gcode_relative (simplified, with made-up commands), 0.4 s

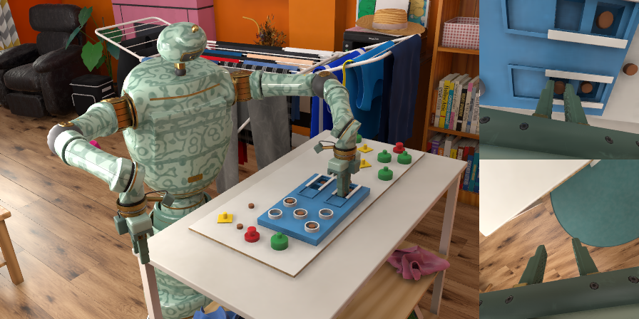R 643 -360 106, 0 0 -100, 100 -1 0, 41. L 618 301 46, 0 0 -100, -26 96 0, 17. Base. Camera 1589 -588 786, -79 43 -43, 50 86 -6

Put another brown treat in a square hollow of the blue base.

T2 G91 G1 X0.2 Y-0.1 Z-0.8 A-0.2 B-0.1 C0.0 S0.0
